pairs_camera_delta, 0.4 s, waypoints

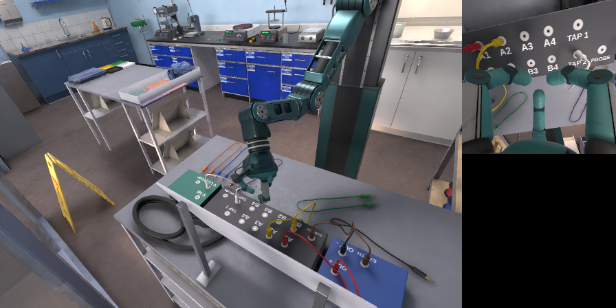R 85 123 714, 4 82 57, -21 -55 81, 24, tips 0 -21 136, 18 10 136, -17 10 136. Base. Camera 1503, -12 -79 -60

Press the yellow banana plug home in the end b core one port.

position x=+37 y=+14 z=-26 rotation rx=-3.7 ry=-23.6 rz=-12.1 grip=-1 thumb thumb_x=+0 thumb_y=+0 thumb_z=+0 index index_x=+0 index_y=+0 index_z=+0 middle middle_x=+0 middle_y=+0 middle_z=+0 | base forward=+0 left=+0 turn_left=+0.0
